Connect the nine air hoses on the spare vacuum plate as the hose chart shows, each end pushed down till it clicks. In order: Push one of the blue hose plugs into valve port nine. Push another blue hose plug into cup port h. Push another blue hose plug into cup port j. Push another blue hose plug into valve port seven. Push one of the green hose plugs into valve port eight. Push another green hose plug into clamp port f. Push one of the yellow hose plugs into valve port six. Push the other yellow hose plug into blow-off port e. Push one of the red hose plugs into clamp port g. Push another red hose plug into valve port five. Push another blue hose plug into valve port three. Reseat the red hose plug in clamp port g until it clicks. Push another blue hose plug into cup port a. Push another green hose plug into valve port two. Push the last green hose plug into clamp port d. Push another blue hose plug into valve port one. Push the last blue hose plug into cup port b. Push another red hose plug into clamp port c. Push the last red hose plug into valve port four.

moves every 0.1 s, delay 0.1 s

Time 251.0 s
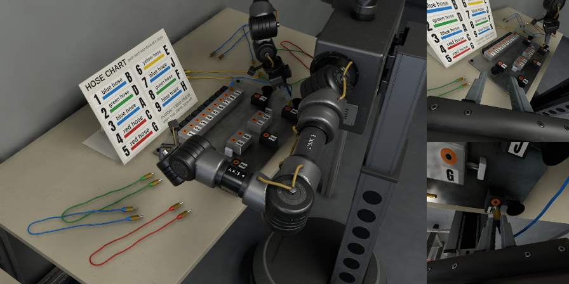C542 R571785627546589496508500600010e541692683 L486748521506550586600500493040e543713438

R500506500
R500506500
R500506500
R501506500
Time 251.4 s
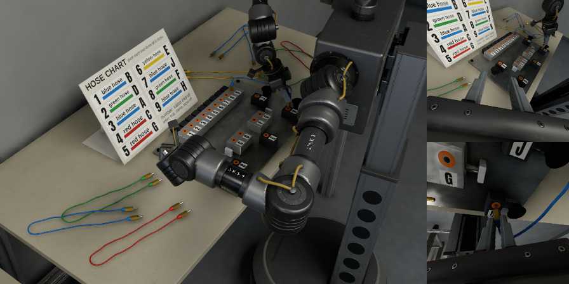C542 R571788627546589496508500600010e541694683 L486748521506550586600500493040e543713438

R500506500
R500507500
R500508500
R500507500
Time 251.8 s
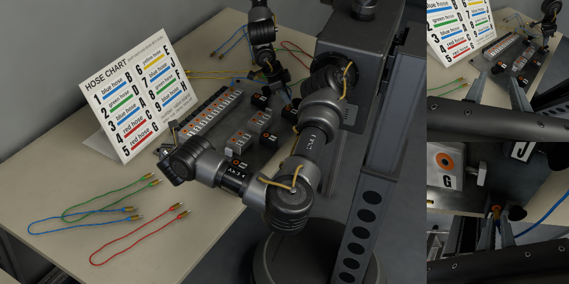C542 R571790627546589497508499600011e541696682 L486748521506550586600500493040e543713438

R501509500
R501510501
R501511500
R501510500
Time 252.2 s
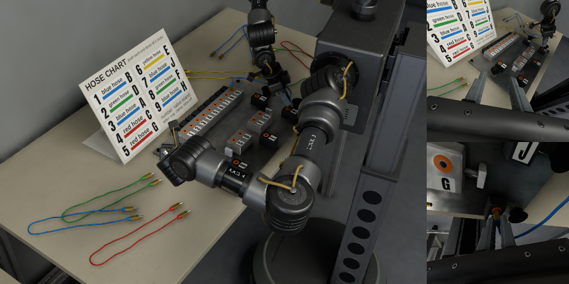C542 R571791627547588497508499600011e541698682 L486748521506550586600500493040e543713438

R501511500
R500500500500500500500
R501500500500500501500
R501500500
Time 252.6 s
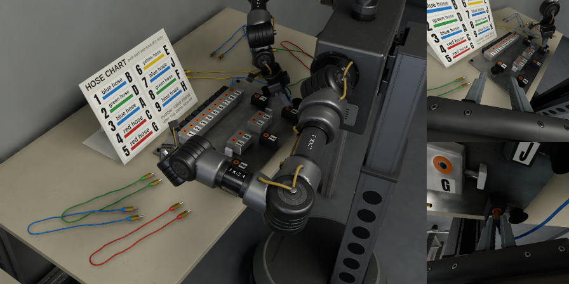C542 R571791627547588497508499600011e540698682 L486748521506550586600500493040e543713438

hold
hold
hold
R501499500499501501500
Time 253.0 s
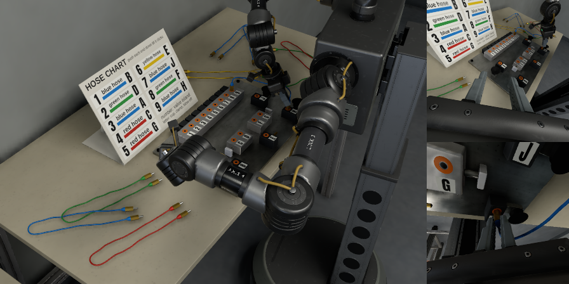C542 R571791627546589497508499600011e541698682 L486748521506550586600500493040e543713438

R501498500
hold
R501498500499500499500
hold
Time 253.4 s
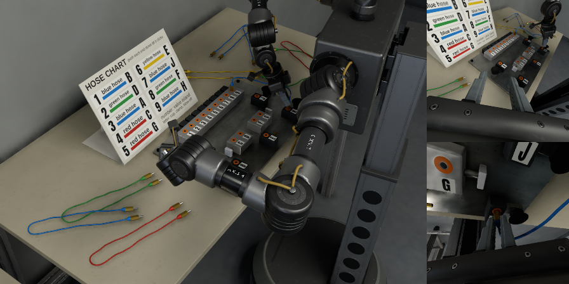C542 R571791627545589496509500600011e541698683 L486748521506550586600500493040e543713438

hold
R501500500500500500500
hold
hold
hold
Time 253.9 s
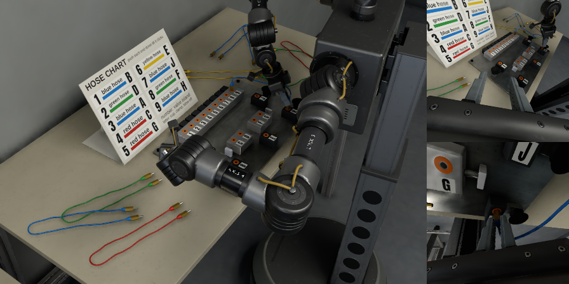C542 R571791627545589495509501600011e541698683 L486748521506550586600500493040e543713438

R500500500500500500500
hold
hold
hold
R500500500500500500511
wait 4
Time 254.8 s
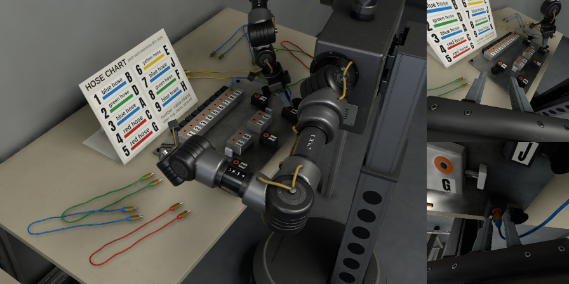C542 R571791627545589496509501600022e541698683 L486748521506550586600500493040e543713438

R499497500
R498491500500500499500
R494483501
R490475501
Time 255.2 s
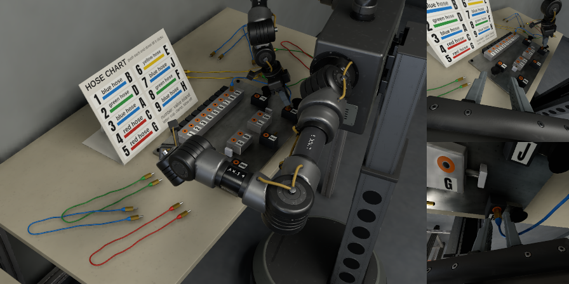C542 R570789627546589496509500600022e541697683 L486748521506550586600500493040e543713438

R489467501
R491461501
R494460501
R497463500
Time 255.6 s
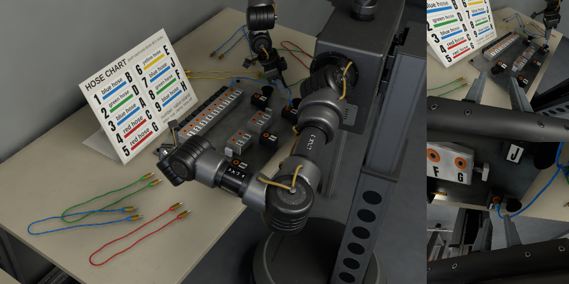C542 R566776627545589495509501600022e543686685 L486748521506550586600500493040e543713438

R499470500
R500478500e507479501
R500488500e504488500
Re501496500
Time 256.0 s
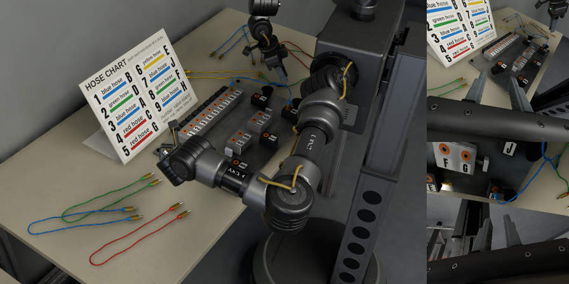C542 R565765627545589496509500600022e547676686 L486748521506550586600500493040e543713438

R500499500
hold
hold
R499500508500496501518
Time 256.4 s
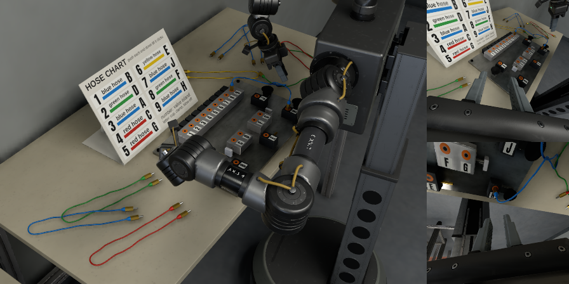C542 R565764627546589496509500600022e547675686 L486748521506550586600500493040e543713438

R497500517500491502500
R494501532500484505500
R492501544500477507500
R490501553499472508500
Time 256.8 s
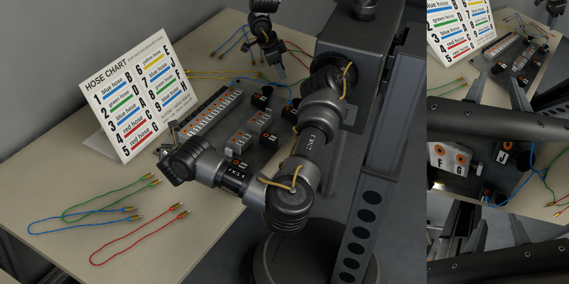C542 R564765635542591502493501600040e548673687 L486748521506550586600500493040e543713438

R488501557498469508500e520482520
R487501560497468508500
R486500560497468508500
R487501558496468508500
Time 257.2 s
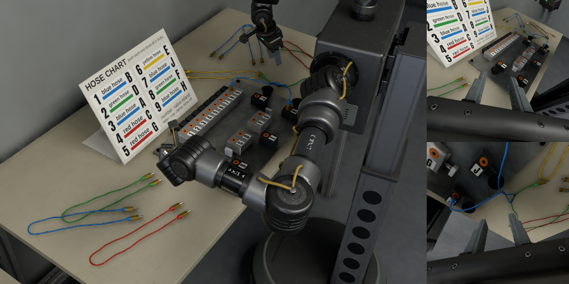C542 R559765658528595514453501588040e556667696 L486748521506550587600500493040e543713438

R487503558495468507500
R487509557495469507500
R488517555494469506500e540516542
R488529553493470505500e538526540
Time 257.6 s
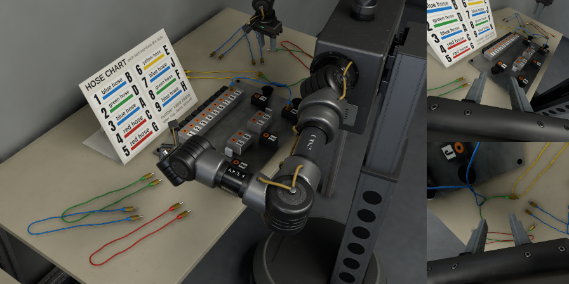C542 R554766678515598516424501565040e570667712 L486748521506550587600500493040e543713438

R488538552493470504500
R489544550493471504500
R489546550493471503500e536546531
R491544547493473502500e531544524
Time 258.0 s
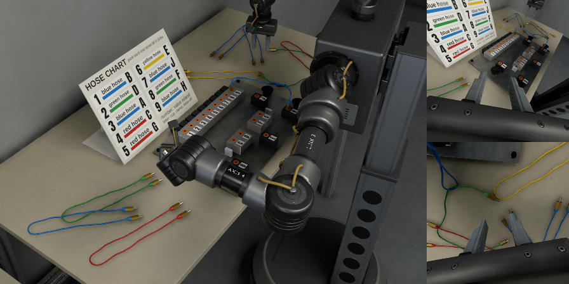C542 R549782700503600509403501525040e585679727 L486748521506550586600500493040e543713438

R492540543494476502500e525542517
R494531533495482501500e516531510
R495520521497488501500e508517505
R497510510498493501500e502507501
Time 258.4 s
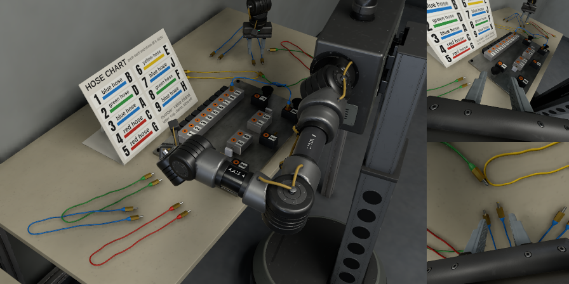C542 R547796716501600501400501495040e594695734 L486748521506550586600500493040e543713438

Re502502501
R500501500
hold
hold
R500503499500501500488
